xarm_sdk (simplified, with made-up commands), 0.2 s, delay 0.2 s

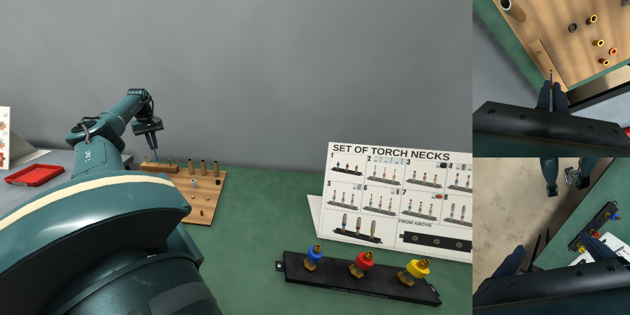R 300 -185 341, 0 0 -100, 0 100 0, 110. L 216 794 149, -1 1 -100, -100 1 1, 7. Base. Head 50 32. Camera 87 69 488, 55 65 -53, 77 -64 0
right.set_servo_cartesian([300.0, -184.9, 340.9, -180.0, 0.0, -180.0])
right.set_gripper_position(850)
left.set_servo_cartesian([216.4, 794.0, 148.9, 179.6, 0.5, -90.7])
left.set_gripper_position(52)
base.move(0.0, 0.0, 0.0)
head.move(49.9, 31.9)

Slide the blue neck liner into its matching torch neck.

right.set_servo_cartesian([300.0, -185.0, 340.9, -180.0, 0.0, -180.0])
left.set_servo_cartesian([226.7, 748.7, 154.9, 179.6, 0.6, -90.7])
left.set_gripper_position(1)
base.move(0.1, -0.1, 0.0)
